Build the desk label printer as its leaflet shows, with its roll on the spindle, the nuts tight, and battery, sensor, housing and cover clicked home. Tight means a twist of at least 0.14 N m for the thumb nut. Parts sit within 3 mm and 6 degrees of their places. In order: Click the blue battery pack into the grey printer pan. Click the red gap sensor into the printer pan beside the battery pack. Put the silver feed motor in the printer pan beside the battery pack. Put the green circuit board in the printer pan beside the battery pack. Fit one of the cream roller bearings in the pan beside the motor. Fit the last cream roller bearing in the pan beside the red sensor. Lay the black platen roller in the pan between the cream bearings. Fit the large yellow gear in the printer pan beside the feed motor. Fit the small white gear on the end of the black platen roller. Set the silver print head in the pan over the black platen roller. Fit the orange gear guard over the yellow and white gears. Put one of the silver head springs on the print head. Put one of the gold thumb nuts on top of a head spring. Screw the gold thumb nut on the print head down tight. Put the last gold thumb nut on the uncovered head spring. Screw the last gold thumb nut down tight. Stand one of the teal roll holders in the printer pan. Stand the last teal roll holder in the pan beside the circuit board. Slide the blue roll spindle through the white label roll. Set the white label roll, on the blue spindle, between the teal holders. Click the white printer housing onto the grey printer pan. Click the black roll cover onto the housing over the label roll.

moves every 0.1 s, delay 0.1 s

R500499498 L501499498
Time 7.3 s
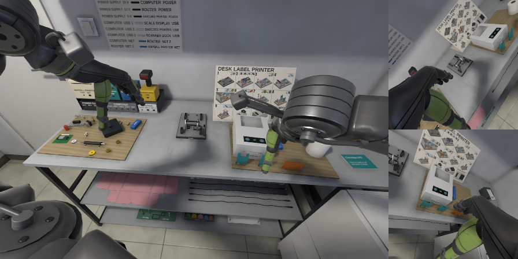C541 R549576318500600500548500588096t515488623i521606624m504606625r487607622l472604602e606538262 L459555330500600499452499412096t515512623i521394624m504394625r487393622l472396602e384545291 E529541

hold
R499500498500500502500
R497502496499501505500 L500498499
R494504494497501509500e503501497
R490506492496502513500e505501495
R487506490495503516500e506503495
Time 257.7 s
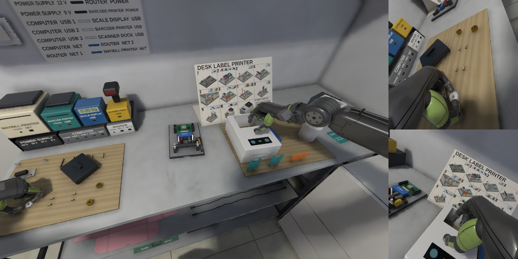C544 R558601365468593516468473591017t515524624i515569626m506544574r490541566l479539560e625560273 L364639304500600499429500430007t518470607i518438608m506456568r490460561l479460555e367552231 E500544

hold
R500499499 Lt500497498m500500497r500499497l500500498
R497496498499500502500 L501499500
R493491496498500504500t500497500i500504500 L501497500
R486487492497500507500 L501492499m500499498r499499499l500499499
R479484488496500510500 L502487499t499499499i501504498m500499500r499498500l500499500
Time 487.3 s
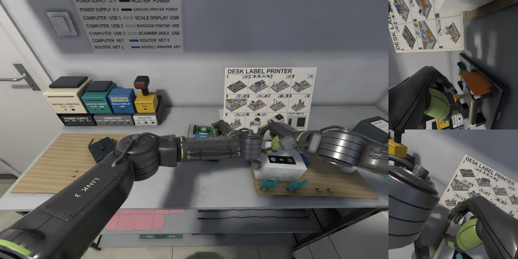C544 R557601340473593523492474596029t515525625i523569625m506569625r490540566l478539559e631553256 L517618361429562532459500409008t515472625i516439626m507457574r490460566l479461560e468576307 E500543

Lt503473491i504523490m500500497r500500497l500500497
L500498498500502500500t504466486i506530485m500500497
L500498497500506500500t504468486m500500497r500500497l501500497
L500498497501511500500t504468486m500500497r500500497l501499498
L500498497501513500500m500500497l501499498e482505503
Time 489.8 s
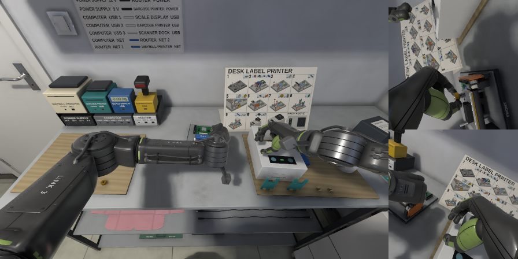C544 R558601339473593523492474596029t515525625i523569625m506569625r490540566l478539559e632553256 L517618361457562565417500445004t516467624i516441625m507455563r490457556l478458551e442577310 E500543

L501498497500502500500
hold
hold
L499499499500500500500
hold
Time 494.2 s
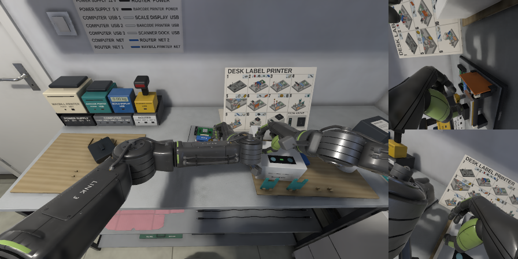C544 R557601340473593523492474596029t515525625i523569625m506569625r490540566l478539559e631553256 L519618358431562538452500412012t515473624i516435626m506456574r490460566l479461560e465579307 E500543

Lt500496500i500506500
Lt500501500i500506500
Lt500499500i500503499
Lt501487496i502513495m500500499r500500499l500500499
Lt502474491i504524489m500500497r500500497l501500497
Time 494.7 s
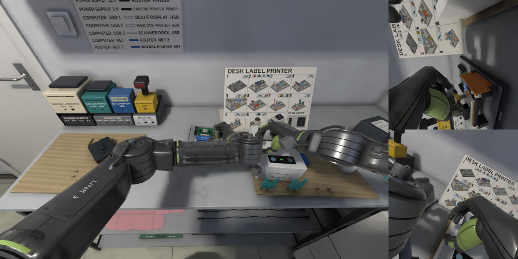C544 R557601340473593523492474596029t515525625i523569625m506569625r490540566l478539559e631553256 L519618358431562538452500412008t515472625i515440626m506456574r490460566l479461560e465579307 E500543

L499499498500501500500t503467486i506530484
L499499497500506500500m500500497r500500497l501499497
L499499497500511500500t504468486i500530484m500500497r500500497l501499497
L498498498500512500500t505469487i504530485m500500497
L497497498500511500500m500500497r500500497l500500498
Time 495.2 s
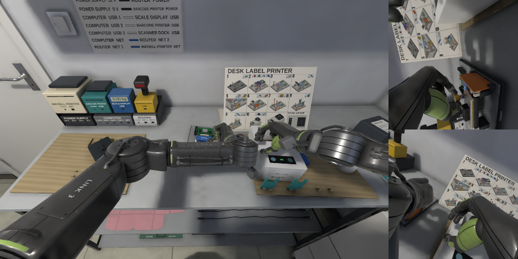C544 R557601339473593523492474596029t515525625i523569625m506569625r490540566l478539559e631553256 L519618358435562545443500418005t515469624i516441625m506456570r490460561l479460555e461579308 E500543

L498497498500510500500
L498498499500510500500m500500497r500499497l500500498
L498498499500510499500
L498498499501509499500
L498498500501506500500i506531484m500500497r499499498l500499499
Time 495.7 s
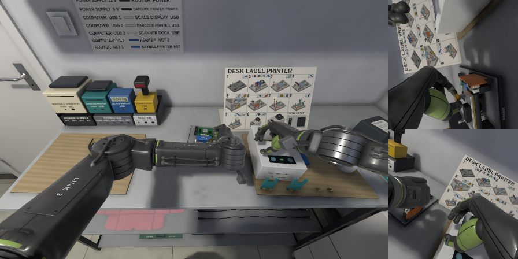C544 R557601340473593523492474596029t515525625i523569625m506569625r490540566l478539559e632553256 L519618358444562555429499429005t517468624i516440625m506456566r490459558l479460553e453579309 E500543

L499498500500504500500
L499498500500503500500
L499498500500503499500t502470487m500499499r500498499l500499499
L499498500501504499500
hold
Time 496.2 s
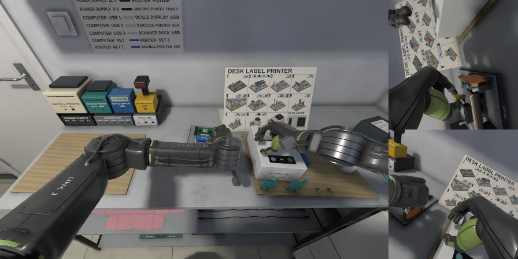C544 R558601340473593523492474596029t515525625i523569625m506569625r490540566l478539559e632553256 L519618358449562560423499436005t517468624i516441626m506455563r490457556l478459551e449579310 E500543

L499498500500503500500
L499498500500503500500
L499498500500503499500
hold
L499498500501502500500
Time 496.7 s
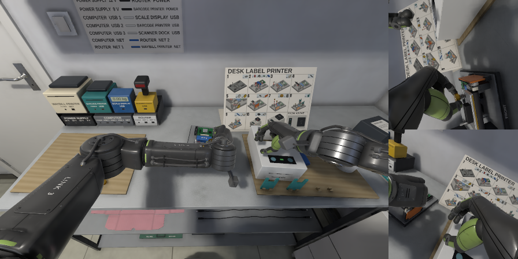C544 R558601340473593523492474596029t515525625i523569625m506569625r490540566l478539559e632553256 L519618358453562562420500440005t517468624i516440626m506455563r490457556l478458551e446578310 E500543

L499498500501503500500
L499498500500505500500
L498498499500506499500
hold
Lt500471488
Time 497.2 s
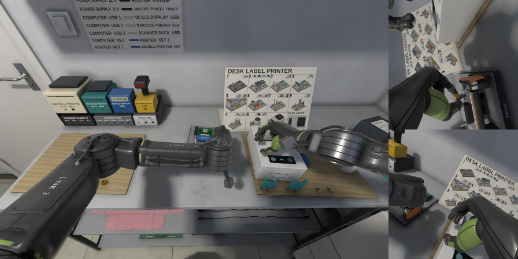C544 R558601340473593523492474596029t515525625i523569625m506569625r490540566l478539559e632553256 L518618358457562566416500446005t517468624i516440626m506455563r490457556l478458551e443578310 E500543

hold
hold
L499498500501504500500e496495501
L498498500501508500500
L498498500500509500500
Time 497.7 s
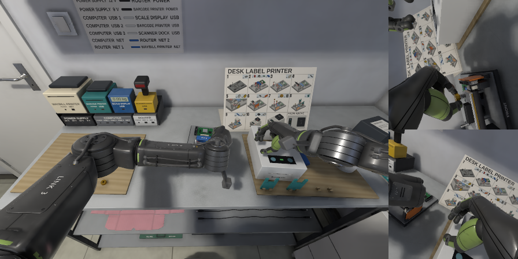C544 R558601340473593523492474596029t515525625i523569625m506569625r490540566l478539559e632553256 L518618358460562568414500449005t517468624i516440626m506455563r490457556l478458551e442578310 E500543

L498498500500507500500
L498498500500505500500
hold
hold
L499498501501500499500t500477492i504525489
Lt500492498i501509497
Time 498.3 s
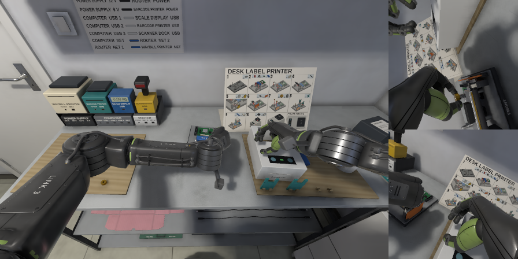C544 R558601340473593523492474596029t515525625i523569625m506569625r490540566l478539559e632553256 L518618357466562571410499457005t517468624i516440626m506455563r490457556l478458551e438576310 E500543

Lt500501500i500499500
Lt500503500i500497500
Lt500504500i500495500
Lt498506500i499492500m500501505r500502504l500501504
Li499494500m500501504r500501503l500501503
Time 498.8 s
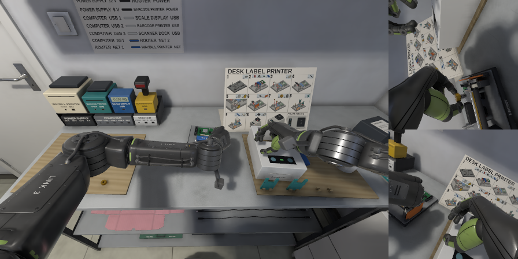C544 R558601340473593523492474596029t515525625i523569625m506569625r490540566l478539559e632553256 L519618358466562571410500457011t517472624i516437626m506455563r490457556l478458551e437577310 E500543

Lt498502500m500501507r500502507l501502506
Lt499499500r500501504l500501503
Lm500499504r500500504l500500503
Lm500499503r500500502l500500502
Lm500500502r500500502
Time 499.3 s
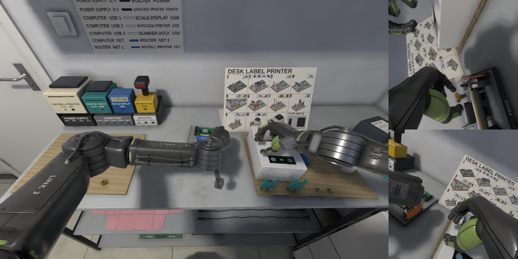C544 R558601340473593523492474596029t515525625i523569625m506569625r490540566l478539559e632553256 L519618358466562571410500457016t515475624i515431626m506456570r490459563l478460557e437577310 E500543

Lm500500502r500500502
L499499499500499500500m500500502r500500502l501500501
L500499499500493500500m500500502r500501501
L501499499500486500500r500501501
L502499498500483500500
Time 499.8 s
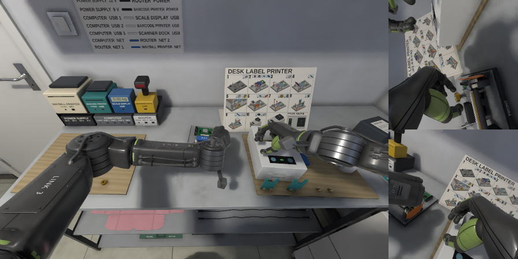C544 R558601340473593523492474596029t515525625i523569625m506569625r490540566l478539559e632553256 L519618358461562568413500450016t515475624i515431626m507456574r490459566l479461559e439577310 E500543

L502499498499481500500
L501499499499481500500
L501499500500481500500e531500498
L501499501500481500500
L501498501500481500500
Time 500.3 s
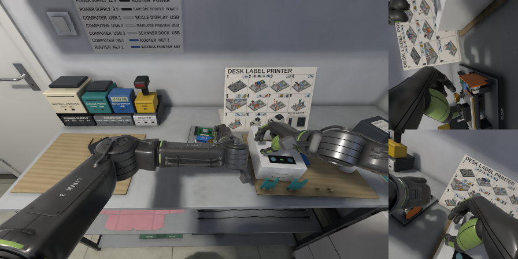C544 R558601340473593523492474596029t515525625i523569625m506569625r490540566l478539559e632553256 L519618358440562550436500423016t515475624i515431626m507456574r490460566l479460559e455579309 E500543

L501499501500482501500
L500499500500484501500
L500499499501491500500
L499499499501497500500
hold
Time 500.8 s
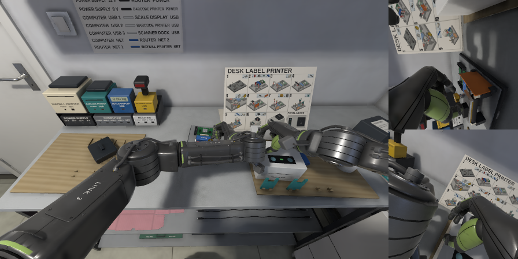C544 R557601340473593523492474596029t515525625i523569625m506569625r490540566l478539559e631553256 L519618358428562532458500409016t515475624i515431626m507456574r490460566l479460559e468579306 E500543

hold
L500498500
L500498501t500496500i500506500
hold
L499499500t500496500i500506499
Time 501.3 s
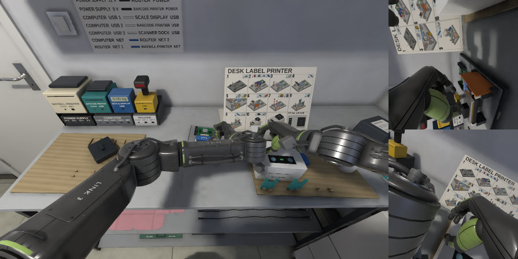C544 R557601340473593523492474596029t515525625i523569625m506569625r490540566l478539559e631553256 L519618358428562532459499409013t515473624i515434626m507456574r490460566l479460559e469579306 E500543

Lt500496500i501507499
Lt500501500
Li500504500
Lt501487496i502510496m500500499r500500499
Lt502474491i504523490m500500497r500500497l500500498
L498499498500501500500t504464484i507532482
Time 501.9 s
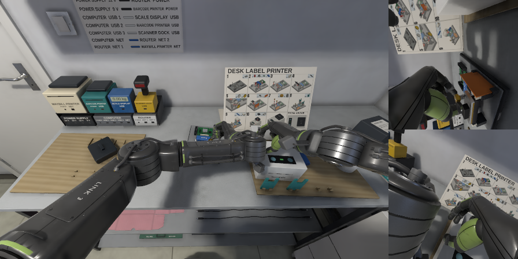C544 R557601340473593523492474596029t515525625i523569625m506569625r490540566l478539559e631553256 L519618359428562532459500409007t516470624i516441625m507456574r490460566l479460559e469579306 E500543

L499499498500506499500i506531483m500500497r500500497l501500497
L499499498500511500500t503466485i506532483m500500497r500500497
L498498497500512500500m500500497r500500497l501499498
L498498498500512500500m500500497r500500497l500500498
L498499499500511500500
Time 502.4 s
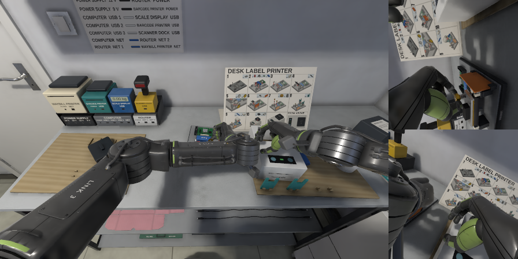C544 R557601340473593523492474596029t515525625i523569625m506569625r490540566l478539559e632553256 L519618358434562543445499416005t516468624i516440625m507456569r490460561l479460555e463580307 E500543

L498499499500509499500t502467485m500500497r500499497l500500498
L499499499500506499500
L499499500500504500500
L499499500501503500500i507533482m500500497r499499498l500499498
L499499500501503500500
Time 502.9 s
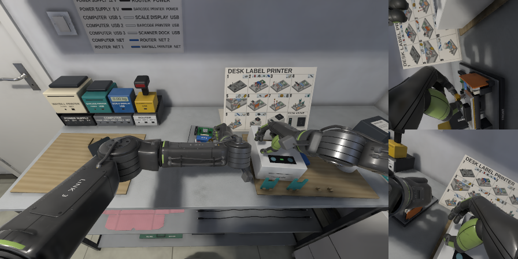C544 R558601340473593523492474596029t515525625i523569625m506569625r490540566l478539559e632553256 L519618358440562550436499424005t517468624i516440625m507456566r490459558l479460553e457580309 E500543

L499499499500499500500
Lm500499499r500498499l500499499
hold
hold
hold
Lt500480493i504521491
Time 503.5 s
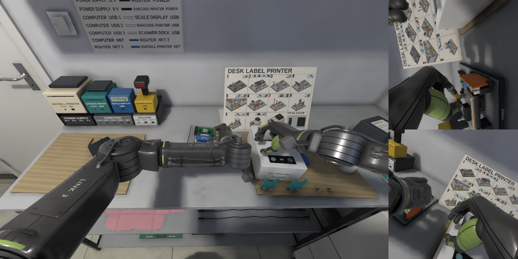C544 R557601340473593523492474596029t515525625i523569625m506569625r490540566l478539559e632553256 L519618358439562550436499423005t517468624i516440625m507455563r490457556l478458551e457580309 E500543

Lt500497499i501504499
Lt500502500i500498500
Lt500504500i499497500
Lt499506500i499494500m500500502r500501501l500501501
Li499494500m500499504r500501502
Lt499503501m500501505r500502506l501502505
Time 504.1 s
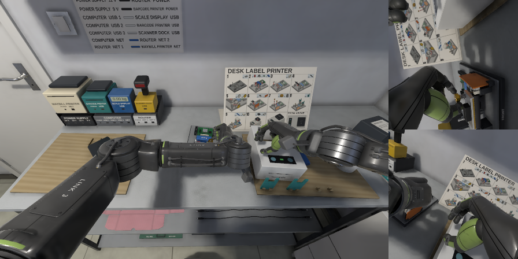C544 R557601340473593523492474596029t515525625i523569625m506569625r490540566l478539559e632553256 L519618358440562550436499423013t517473624i515435625m507455564r490458556l478459551e456580309 E500543

Lt499501501m499502508r500501504l501501504
L500498499r500501507l501501506
L500496498
L501493497i500501500m500500502r500501504l500501504
L502489497m500500502
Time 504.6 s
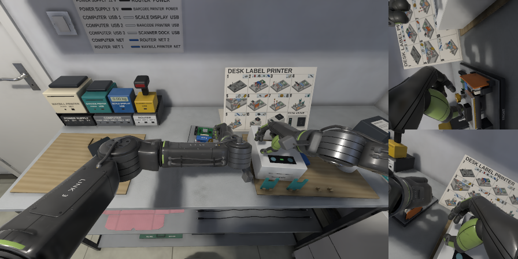C544 R557601340473593523492474596029t515525625i523569625m506569625r490540566l478539559e632553256 L519617358440562550436499424016t516475625i515431625m506457572r490459565l479461558e457580309 E500543

L500486496499500499500
L494483494498498498500
L485483493497496495500t499509500i500491500
L475486491495493493500t499516500i500484500
L464489489494491491500
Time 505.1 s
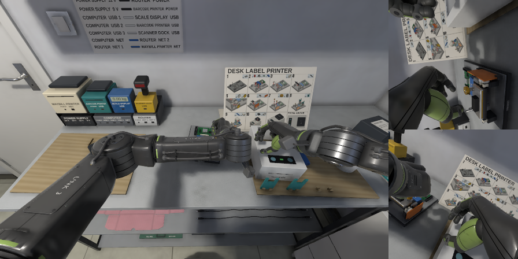C544 R557601340473593523492474596029t515525625i523569625m506569625r490540566l478539559e631553256 L517610355441565547438500422018t515476625i515430626m506457574r490460566l478461560e454577310 E500543

L456492487493491490500e461504499
L450494485493490489500e455505496
L448496484494490489500e453508491
L447496483495491490500e452508487
L447496483495491490500e451506483
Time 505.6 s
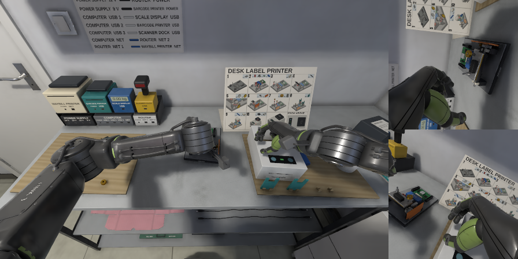C544 R558601340473593523492474596029t515525625i523569625m506569625r490540566l478539559e632553256 L494607348449581529452501412040t514491625i515416626m506457574r490460566l478461560e432580308 E500543

L447498484495491490500
L447498484496491490500
L447499484496492490500
L446501485497492490500
L446503486497491490500e449494458
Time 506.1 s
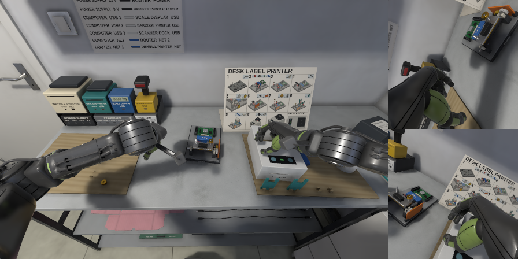C544 R558601340473593523492474596029t515525625i523569625m506569625r490540566l478539559e632553256 L463607338464592514468501405040t514491625i515416626m506457574r490460566l478461560e404584294 E500543

L446505487497491490500e450488452
L447508488497492489500
L448512487498492489500
L451516485499491488500
L456521484499491488500
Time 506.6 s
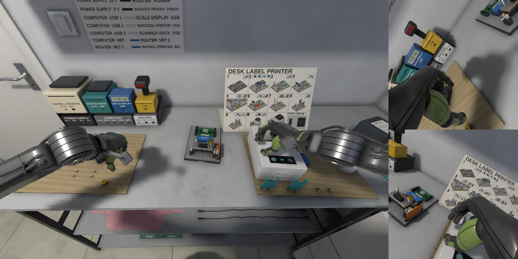C544 R558601340473593523492474596029t515525625i523569625m506569625r490540566l478539559e632553256 L435612330483598504484502401040t514491625i515416626m506457574r490460566l478461560e378577266 E500543

L462525484499492489500
L471526486500493491500
L481522489500495494500
L490516494500497496500
L495509497
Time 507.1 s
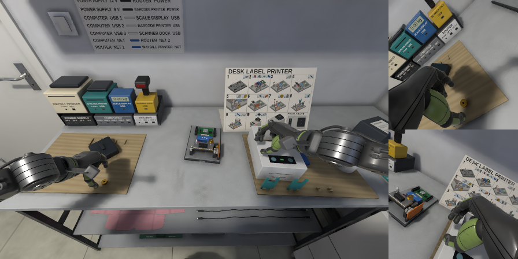C543 R558601340473593523492474596029t515525625i523569625m506569625r490540566l478539559e632553256 L420625323499600501497501400040t514491625i515416626m506457574r490460566l478461560e368562244 E500543

hold
L500500499
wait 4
L501499500
hold
L501499500
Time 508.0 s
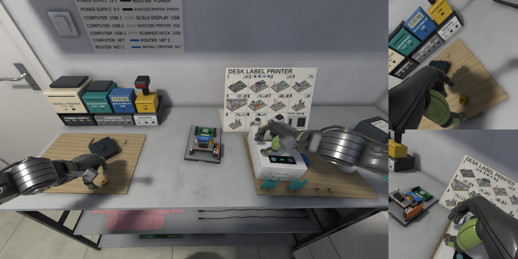C544 R558601340473593523492474596029t515525625i523569625m506569625r490540566l478539559e632553256 L419627323500600502498502400040t514491625i515416626m506457574r490460566l478461560e368561243 E500543

hold
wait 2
Lt501501500i501498500m500500502
Lt500507501i503491501m499497518
Lt500514500i506484500m499480539
Lt500518498i506484499m500448546
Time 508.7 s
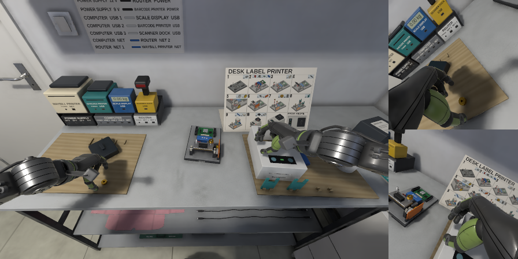C544 R558601340473593523492474596029t515525625i523569625m506569625r490540566l478539559e632553256 L419627323500600502498502400047t515495625i517409626m505457585r490460566l478461560e368561243 E500543

Lt501514498i506488498m501446533
Lm501457511
Lt500503499m501480500
hold
Lm500497500
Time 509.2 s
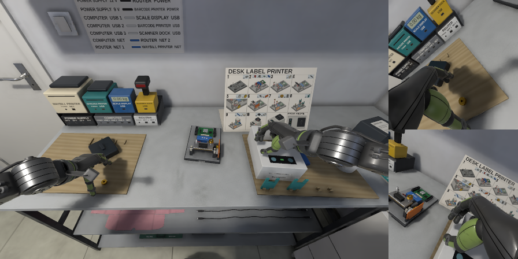C544 R558601340473593523492474596029t515525625i523569625m506569625r490540566l478539559e632553256 L419627323500600502498502400096t515512623i524394624m506395625r490460566l478461560e368561243 E500543

Lt500485501i500510501m500512500
Lt500483501i500512501
Lt500484501i500513500m500512500
Lt500487500i500511500m500512500
Lt500485500i500512500m500512500
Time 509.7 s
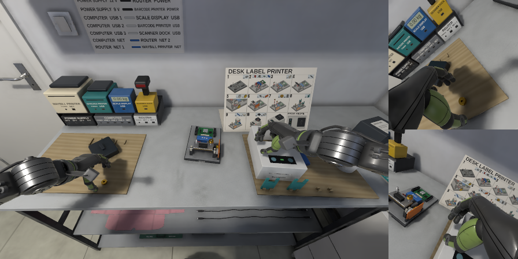C544 R558601340473593523492474596029t515525625i523569625m506569625r490540566l478539559e632553256 L419627323500600502498502400072t515495624i524408625m506407625r490460566l478461560e368561243 E500543

Lt500485500i500512500m500512500
Lt500488500i500512500m500512500
Li500512500m500512500
Lt500499500i500505500m500505500
Lt500499500i500505500m500505500
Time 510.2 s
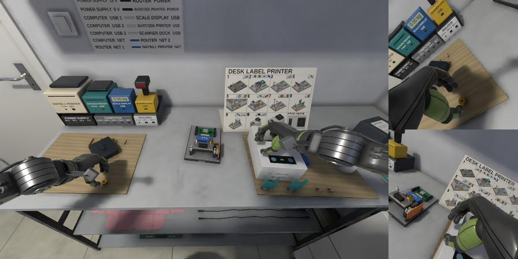C544 R558601340473593523492474596029t515525625i523569625m506569625r490540566l478539559e632553256 L419627323500600502498502400035t515477624i524427625m506427625r490460566l478461560e368561243 E500543

Lt500498500i500502500m500501500
Lt500499500m500503500
Lt500497499i500502499
Lt499500500i500501500m500501500
L500500499t500501500
L500501499
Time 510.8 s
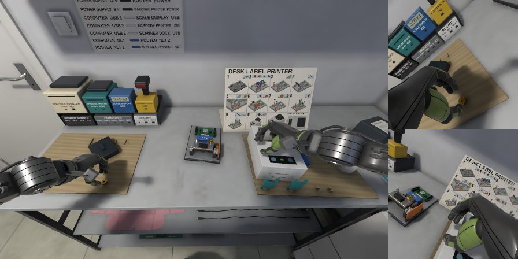C544 R558601340473593523492474596029t515525625i523569625m506569625r490540566l478539559e632553256 L419627323500600502498502400029t515475624i524431625m506430625r490460566l478461560e368561243 E500543

L500502500
L500503500
L500507499
L500512499
L500514499
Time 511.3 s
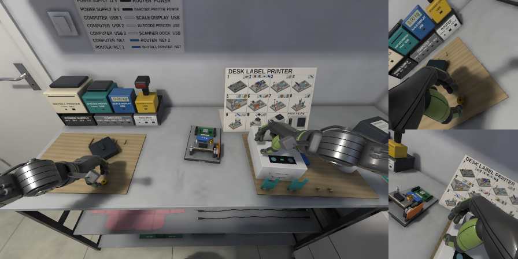C544 R558601340473593523492474596029t515525625i523569625m506569625r490540566l478539559e632553256 L419630323500600502498502400031t515477624i524431625m506430625r490460566l478461560e368562243 E500543

L500511499
L500506500
hold
L500500499
Lt500496500i500505500m500505500
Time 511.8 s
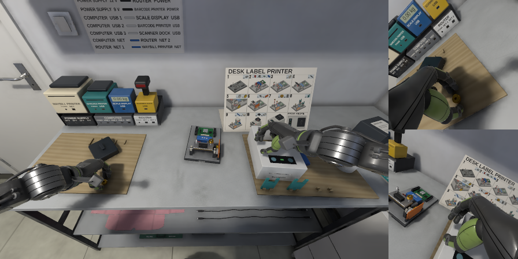C544 R558601340473593523492474596029t515525625i523569625m506569625r490540566l478539559e632553256 L419634323500600502498502400031t515477624i524431625m506430625r490460566l478461560e368565244 E500543

hold
Lt500496500i500505500m500505500
Lt500496500i500505500m500505500
Lt500496500i500505500m500505500
Lt500496500i500506500m500505500
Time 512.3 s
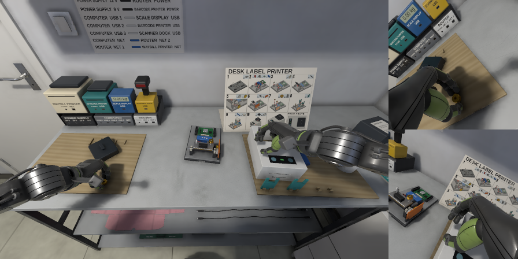C544 R558601340473593523492474596029t515525625i523569625m506569625r490540566l478539559e632553256 L419635323500600502498502400020t515472624i524437626m506437625r490460566l478461560e368565244 E500543

Lt500496500i500506500m500505500
Lt500501500i500506500m500505500
Lt500497499i499502499m500501499
Lt501491497i499503498m500502498r500499498l501499498
Lt501484496i499503498m500503498r500500497
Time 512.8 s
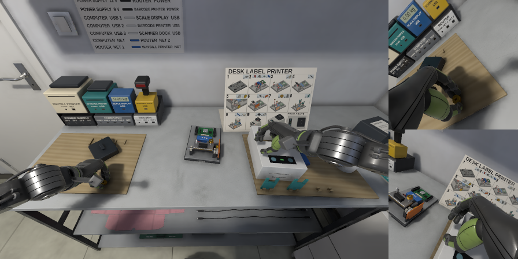C544 R558601340473593523492474596029t515525625i523569625m506569625r490540566l478539559e632553256 L419634323500600502498502400014t515472625i524443626m506442626r490460566l478461560e368565244 E500543

Li499505498m500505498l501500497
Lt501488497i499506498r500500497l501500497
Li498507498m500507497r500500497
Lr500500497l500500498
Lr500500497l500500498
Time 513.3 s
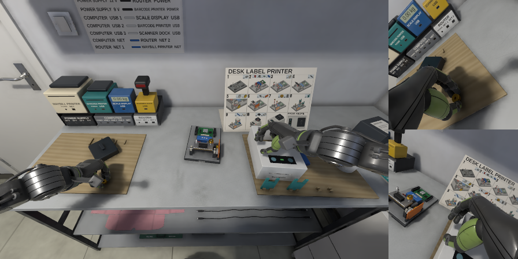C544 R558601340473593523492474596029t515525625i523569625m506569625r490540566l478539559e632553256 L419635323500600502498502400012t515468624i524442626m507440625r490460561l479460555e368565244 E500543

hold
Lr500499497l500499498
L501496500
L501491500500499500500
L503483501500497500500r499499499l500499498
L507476504500495500500
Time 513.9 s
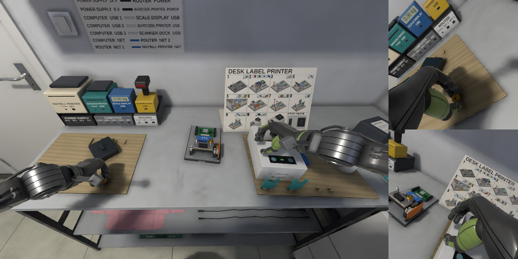C544 R558601340473593523492474596029t515525625i523569625m506569625r490540566l478539559e632553256 L419633323500600502498502400012t515468624i523442626m507441625r490459557l479460553e368564244 E500543

L514469508501492500500
L519465511500489500500r500498499
L526465513500487500500e514527538
L533468515500485500500e523532552
L539474516499483500500
